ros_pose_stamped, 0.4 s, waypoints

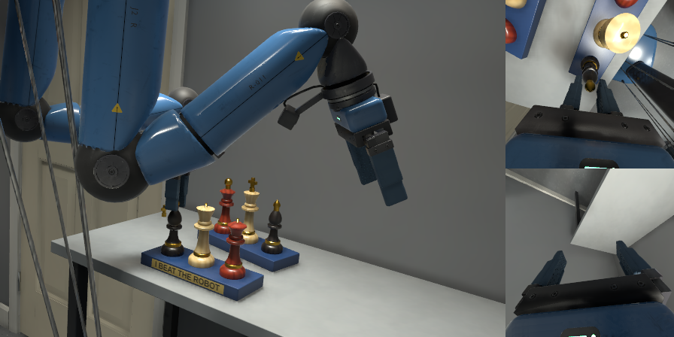R 375 -358 328, 41 -20 -89, 49 87 3, 94. L 348 187 149, 0 0 -100, -79 -61 0, 30. Base. Camera -178 -814 467, 58 79 -19, 81 -57 10
right_pose: {position: {x: 0.3753, y: -0.3581, z: 0.3279}, orientation: {x: 0.250, y: 0.939, z: -0.045, w: 0.232}}
right_gripper: {position: 0.0940}
left_pose: {position: {x: 0.3485, y: 0.1869, z: 0.1494}, orientation: {x: -0.896, y: 0.443, z: 0.002, w: 0.000}}
left_gripper: {position: 0.0296}
base: {forward: 0.0000, left: 0.0000, turn_left: 0.000}

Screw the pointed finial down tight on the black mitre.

right_pose: {position: {x: 0.3755, y: -0.3580, z: 0.3279}, orientation: {x: 0.250, y: 0.939, z: -0.045, w: 0.232}}
left_pose: {position: {x: 0.3484, y: 0.1869, z: 0.1493}, orientation: {x: -0.896, y: 0.444, z: 0.002, w: 0.000}}
left_gripper: {position: 0.0000}
base: {forward: 0.0002, left: 0.0000, turn_left: 0.000}
